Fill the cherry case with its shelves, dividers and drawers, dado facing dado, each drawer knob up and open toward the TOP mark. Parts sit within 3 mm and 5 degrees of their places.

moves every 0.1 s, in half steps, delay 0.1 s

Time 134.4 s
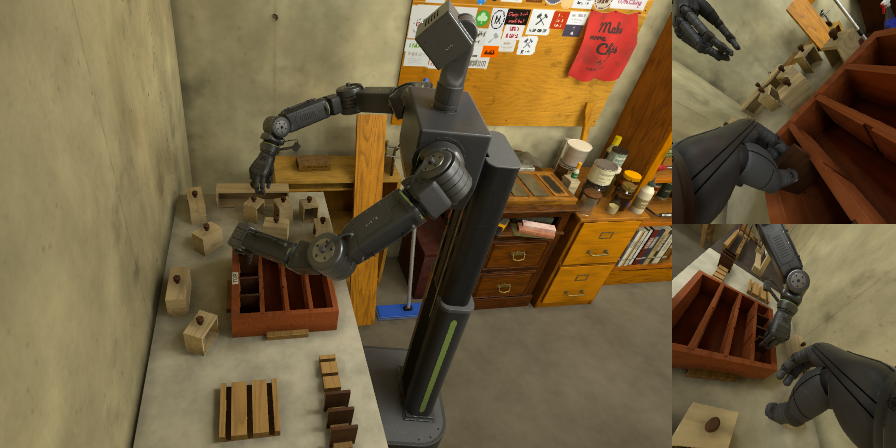C538 R456714564500600499462499408030t513518605i520561605m505561605r492534555l482533550e522658629 L450749517496600505512505401004t512470605i520453605m505455605r491464547l482465543e510682452

L503534497
L504524499
L504514499
L502506499
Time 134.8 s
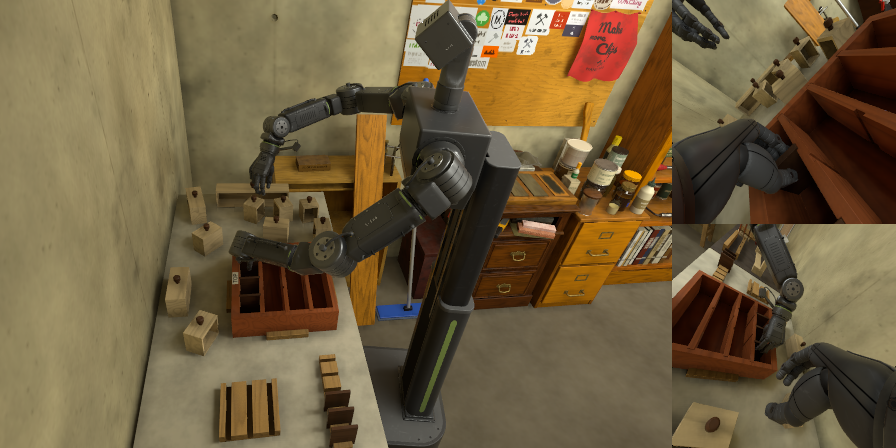C538 R456714564500600499462499408030t513518605i520561605m505561605r492534555l482533550e522658629 L450755517496600505512505401004t512470605i520453605m505454606r491464547l482465543e511684456

L502502499
hold
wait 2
Lt500495499i500502500m500503499
Lt499500500i500500501m500501500
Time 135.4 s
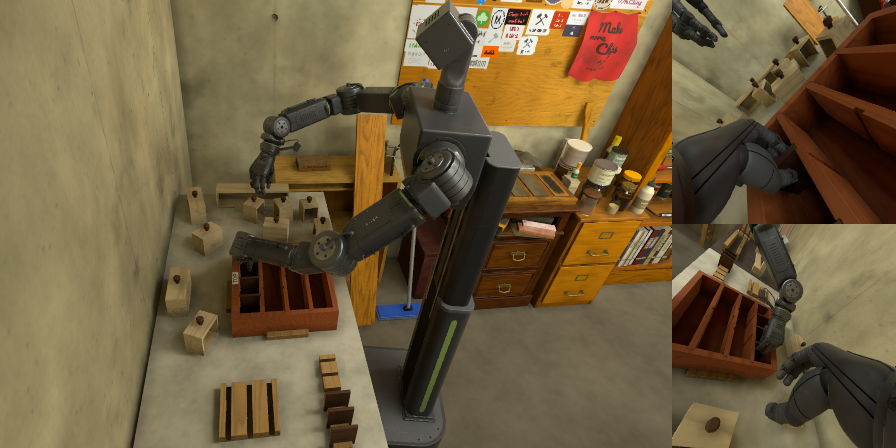C538 R456714564500600499462499408030t513518605i520561605m505561605r492534555l482533550e522658629 L450755517495600505512505401003t512470605i520454605m505455605r491464547l482465543e511684457

Lt500501500i500499500m500499500
L503500497t500501500i500498500m500498500
Lt500502499i500497499m500497499
Lt500502500i500497500m500497500
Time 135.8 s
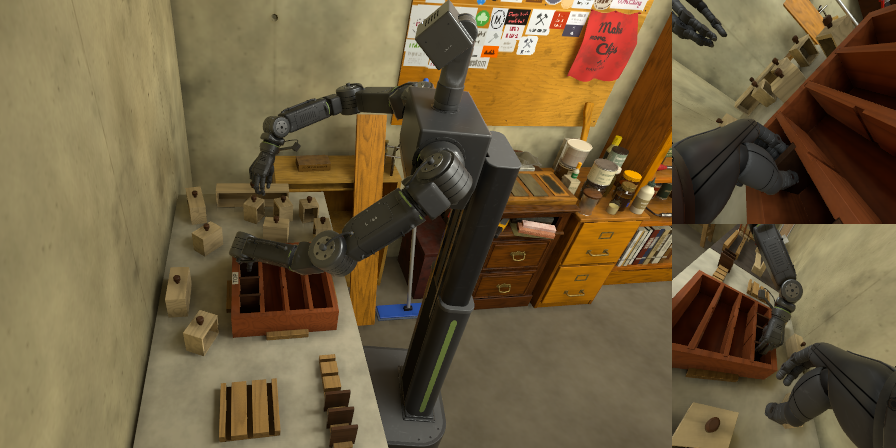C538 R455714564500600499462499408030t513518605i520561605m505561605r492534555l482533550e522658629 L450755517496600505512505401007t512472605i520452606m505453606r491464547l482465543e511684457

Lt500508500i500491500m500490500r500502502l500502502
Lt501507500i500491500m500490500r500502503l500501502
Lr500501505l501502505
Ll500500503
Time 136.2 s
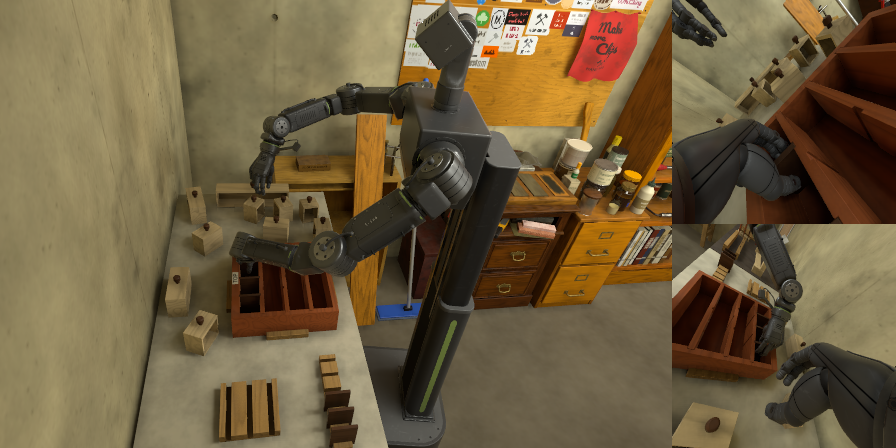C538 R456714564500600499462499408030t513518605i520561605m505561605r492534555l482533550e522658629 L450755517496600505512505401024t512480605i520443606m506442605r492466550l482466545e511684457

Lr500500502l500500502
Lr500500502l500500501
L504482499l500500501e493490492
L504456499r500500502l500500501e491484471
L510426491r500500502l500500501e494476445
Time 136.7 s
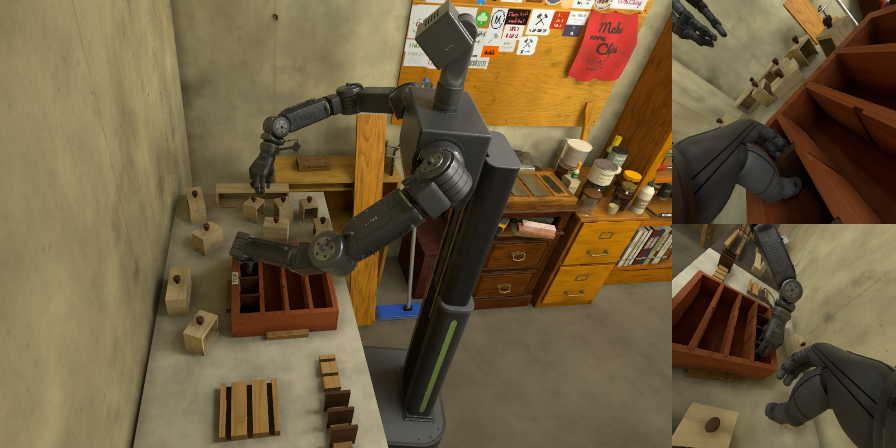C538 R456714564500600499462499408030t513518605i520561605m505561605r492534555l482533550e522658629 L450754517496600505512505401026t513480604i520442606m506441605r492466553l481467548e510683455

L518404476e500470423
L536408447l501500501e516470401
R503498497 L557432412e538476382
L577462381499500498500e559480371
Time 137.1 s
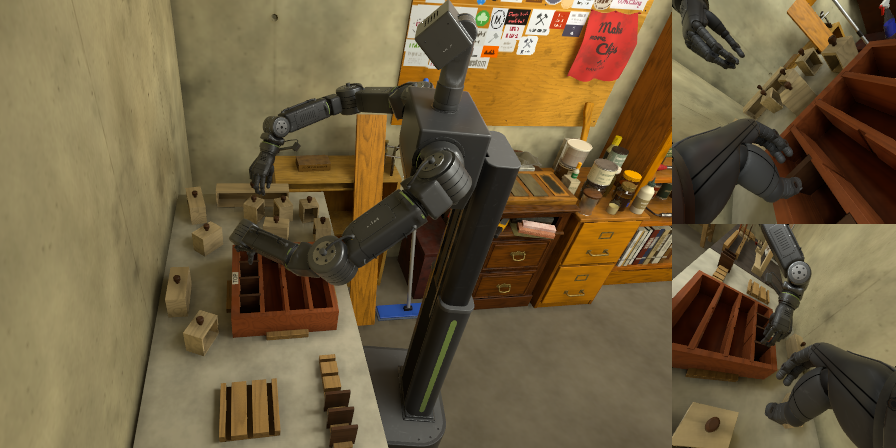C538 R455714564500600499462499408030t513518605i520561605m505561605r492534555l482533550e522658629 L452741514495600504512505401026t513480604i520442606m506441605r492466555l482467549e511680444

L588484363499498496500r500501500e576478373
L593494357l500501501e586472378
L595498357499498496500
L597500356
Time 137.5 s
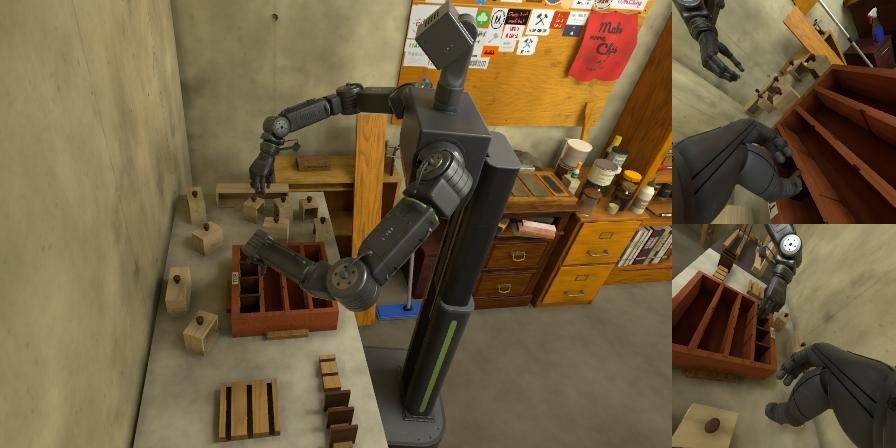C538 R456713564500600499462499408030t513518605i520561605m505561605r492534555l482533550e522658629 L465737493495600504513504401026t513480604i520442606m506441605r492466555l482467550e523676422

L595500357499498496500
L595500357
L593502357497498497500
L595502357
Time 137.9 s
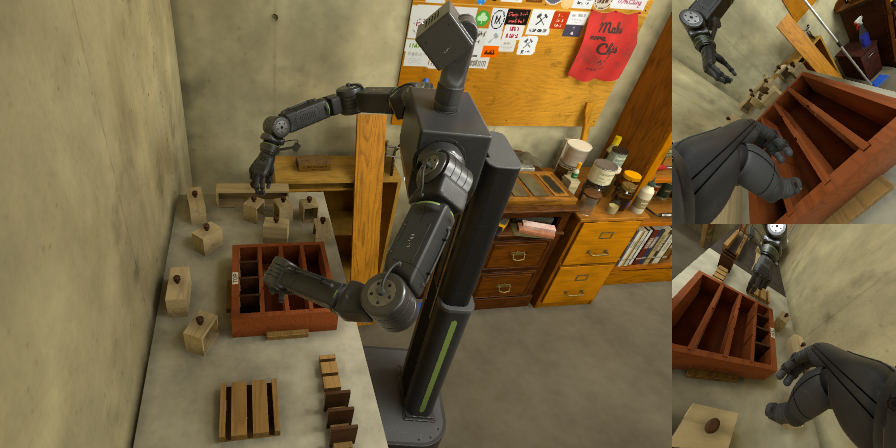C538 R456713564500600499462499408030t513518605i520561605m505561605r492534555l482533550e522658629 L480737469496600503515504401026t513480604i520442606m506441605r492467555l482468550e539667405

L595502357497500497500
L597500358497500497500
L595500357497498497500
L595500357497498497500
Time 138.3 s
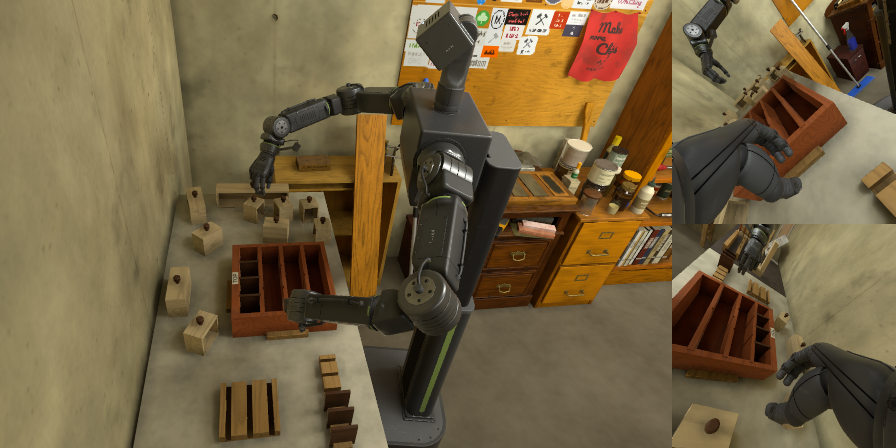C538 R456713564500600499462499408030t513518605i520561605m505561605r492534555l482533550e522659629 L498737442498600502515502401026t513480604i520442606m506441605r492467555l482468550e557650394

L595500357497498497500
L591506364
L584516377497498497500
L565530405
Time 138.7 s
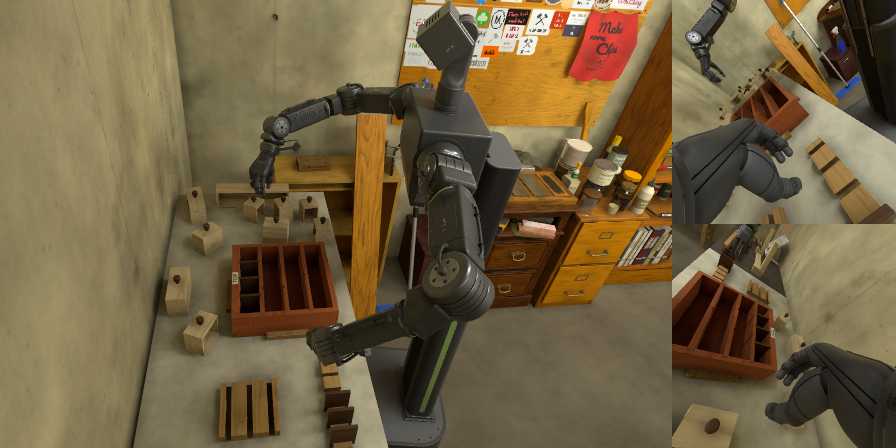C538 R456713564500600499462499408030t513518605i520561605m505561605r492534555l482533550e522659629 L511737421499600501517501401026t513480604i520442606m506441605r492467555l482468550e561639392

L541544442
L520542475
L507528494
hold
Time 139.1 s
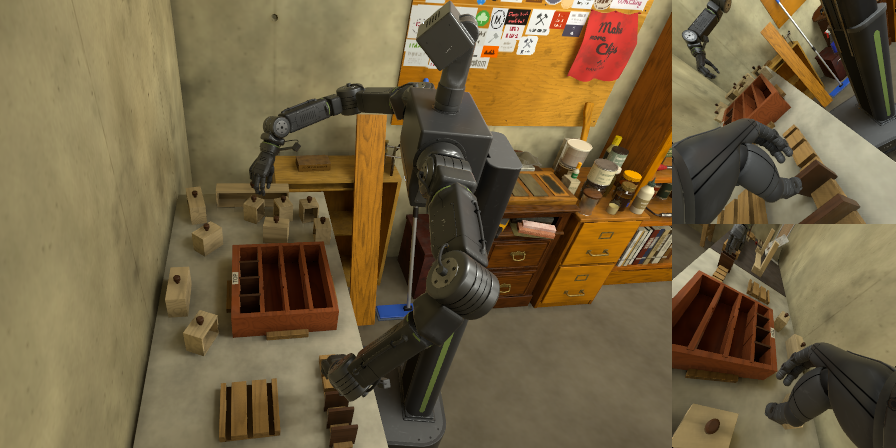C538 R456713563500600499462499408030t513518605i520561605m505561605r492534555l482533550e522659629 L520744409500600500517500402026t513480604i520442606m506441605r492467555l482468550e562640392

hold
hold
L502498501
hold
L501498502
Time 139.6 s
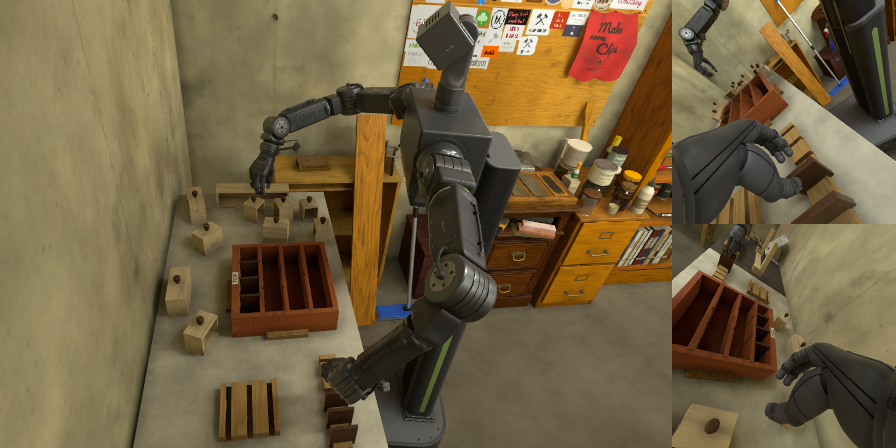C538 R456713564500600499462499408030t513518605i520561605m505561605r492534555l482533550e522659629 L520745408500600500517500401026t513480604i520442606m506441605r492467555l482468550e562641392

hold
L501498504
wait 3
L501514504
L499528504
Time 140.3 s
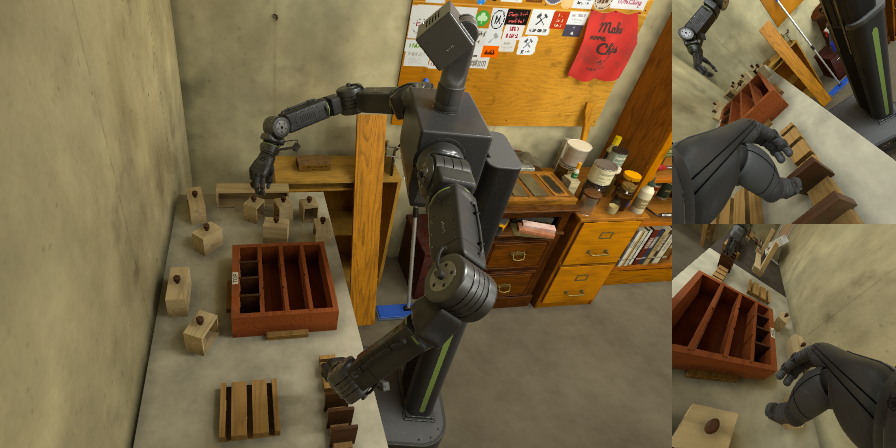C538 R456713563500600499462499408030t513518605i520561605m505561605r492534555l482533550e522659629 L520745409500600500517500401026t513480604i520442606m506441605r492467555l482468550e562641392

L500540506
L499540504t500497500i499504500m500503500
L501538504t500495500i499506500m500505500
L501532502t500495500i500506500m500505500
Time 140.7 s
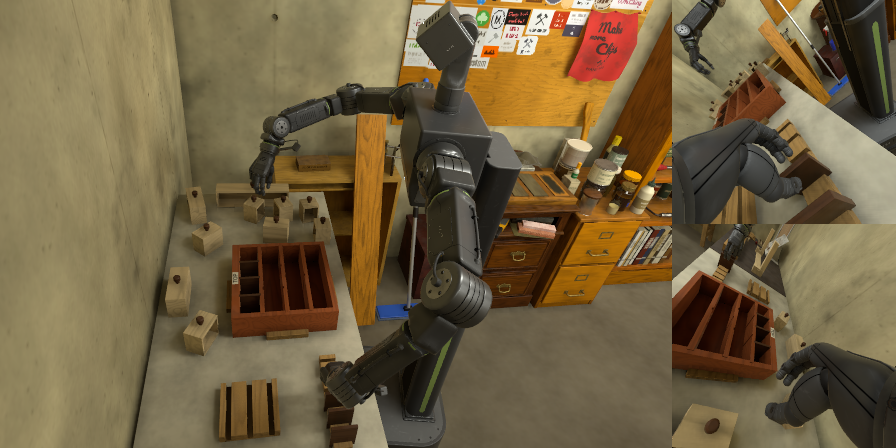C538 R456713563500600499462499408030t513518605i520561605m505561605r492534555l482533550e522659629 L519752409500600500517500401023t513479604i520443606m505443605r492467555l482468550e561648393

L502520501t500495500i500506500m500505500
L502510501t500496500i500506500m500505500
Lt500496500i500506500m500505500
Lt500496500i500506500m500505500
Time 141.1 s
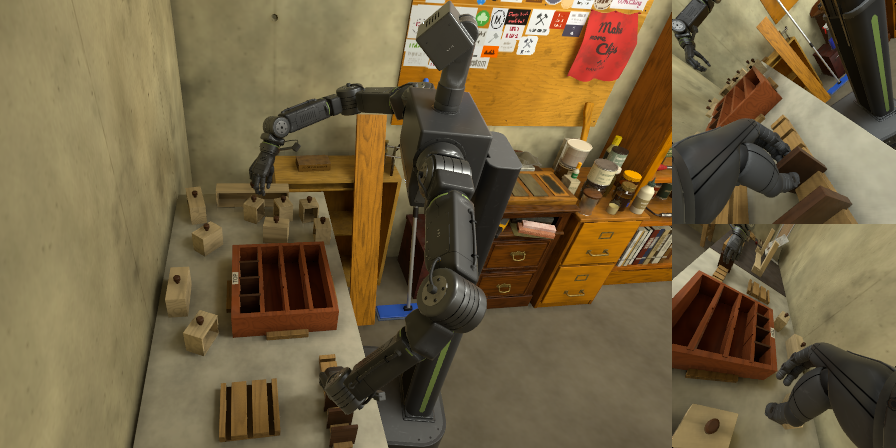C538 R456713563500600499462499408030t513518605i520561605m505561605r492534555l482533550e522659629 L519755409500600500517500401010t513473605i520451606m506449605r492467555l482468550e561651393

Lt500495500i500506500m500505500
Lt499500500i500502499m500505500
Li500501499m500505500
Lt501490497i498507497m499503498l500500499
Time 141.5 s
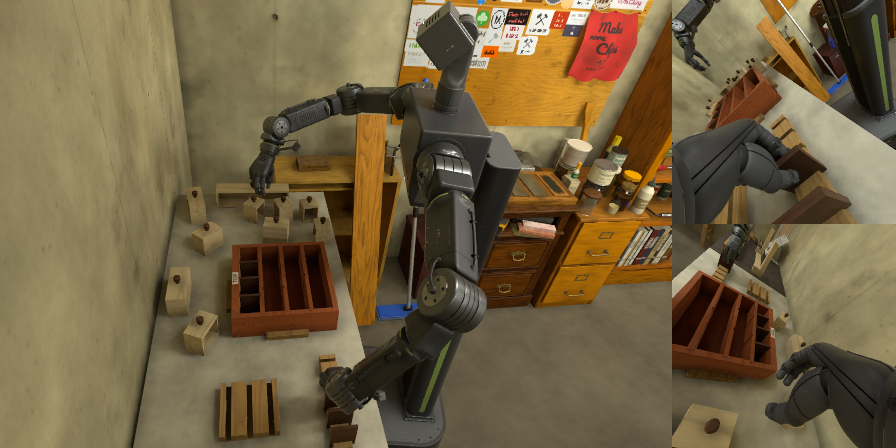C538 R456713564500600499462499408030t513518605i520561605m505561605r492534555l482533550e522659629 L519755409500600500517500401005t512473605i520455606m506454606r492467555l482468550e561651393

Lt502480493i498508497m499504497r500500498l501500498
L501496502t503474489i498509496m499506495
L501482502t503475490i498509496r500500497l501500498
L501462502l501500498
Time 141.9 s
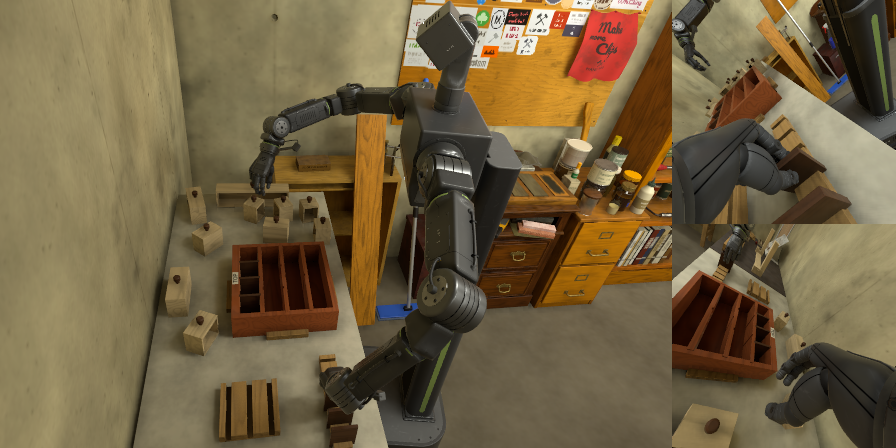C538 R456713563500600499462499408030t513518605i520561605m505561605r492534555l482533550e522659629 L519755409500600500517500401003t512472605i520457606m505456605r492467554l482468549e561651393

L502438501t503477491i497509496r500500498
L502418501i497509496m500506497r500500498l500500498
L502408501
L502408501r500500498l500500498
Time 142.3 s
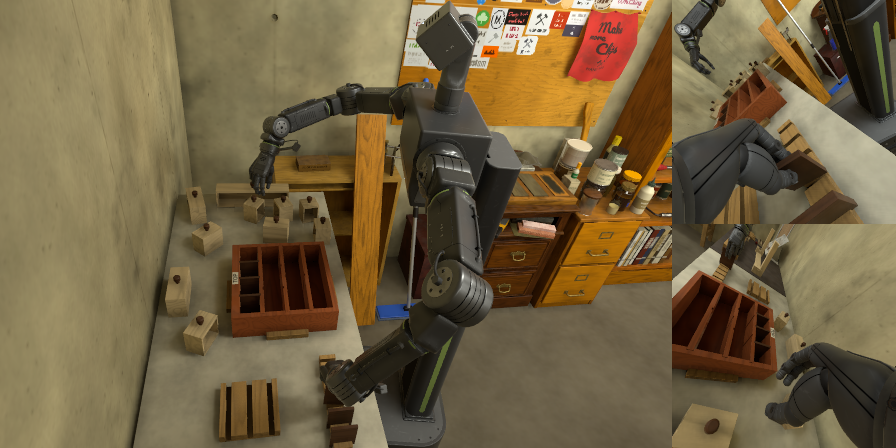C538 R456713563500600499462499408030t513518605i520561605m505561605r492534555l482533550e522659629 L519745409500600499517499402002t511472605i520458605m505455604r492467551l483467546e562639392

L502422501
L502440501t505477491i498507497m499508496r500499498l500499498
L502464501
hold
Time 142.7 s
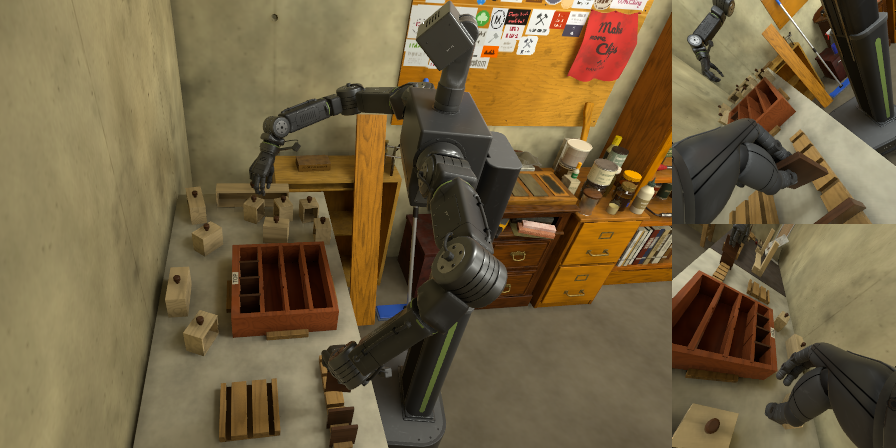C538 R456713564500600499462499408030t513518605i520561605m505561605r492534555l482533550e522659629 L519732409500600499517499401002t511472605i520458605m506455605r492466549l482467544e563629391

hold
Lt506476491r500499499l500499499
L502498501
hold
